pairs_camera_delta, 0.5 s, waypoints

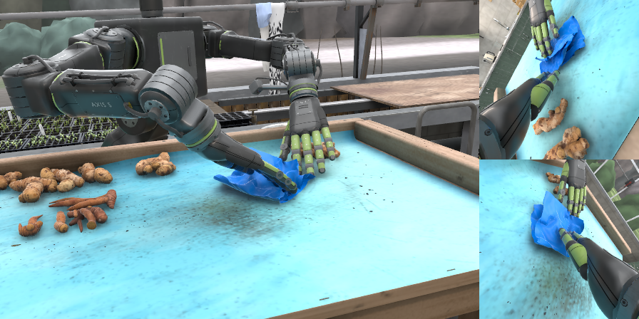R -6 79 691, 6 97 23, 85 -17 49, 29, tips 56 104 74, 26 141 99, 5 154 102, -17 142 101, -40 123 85. L 142 11 889, 21 93 30, 15 -33 93, 30, tips 54 -102 77, 26 -141 99, 4 -154 102, -17 -143 100, -39 -123 85. Camera 1181, -5 -95 -31

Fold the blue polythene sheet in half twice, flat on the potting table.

R: position x=+0 y=+4 z=+2 rotation rx=-0.1 ry=+0.0 rz=+0.2 thumb thumb_x=+0 thumb_y=+0 thumb_z=+0 index index_x=+0 index_y=+0 index_z=+0 middle middle_x=+0 middle_y=+0 middle_z=+0 ring ring_x=+0 ring_y=+3 ring_z=-4 little little_x=+0 little_y=+0 little_z=+0 | L: position x=+1 y=-20 z=-2 rotation rx=+0.4 ry=+0.0 rz=-0.1 grip=-2 thumb thumb_x=+0 thumb_y=+0 thumb_z=+1 index index_x=+0 index_y=+0 index_z=+0 middle middle_x=+0 middle_y=+0 middle_z=+0 ring ring_x=+0 ring_y=+0 ring_z=+0 little little_x=+0 little_y=+1 little_z=+1
